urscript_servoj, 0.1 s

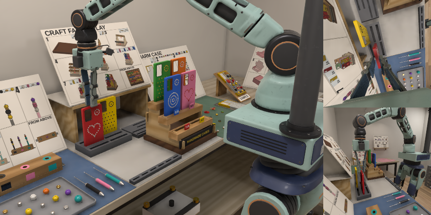R joints -25 53 -13 66 12 63 102, 631 197 193, 0 0 -100, -100 0 0, 18. Torso joints 440. Base. Camera -320 854 575, 64 -69 -34, -73 -68 0
servoj([-0.4404, 0.9242, -0.2289, 1.1435, 0.2018, 1.0921, 1.7741])
rq_move(222)
set_torso([0.440])
set_base([0.000, 0.000, 0.0000])

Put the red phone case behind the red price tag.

servoj([-0.4396, 0.9401, -0.2266, 1.1502, 0.2045, 1.0703, 1.7719])
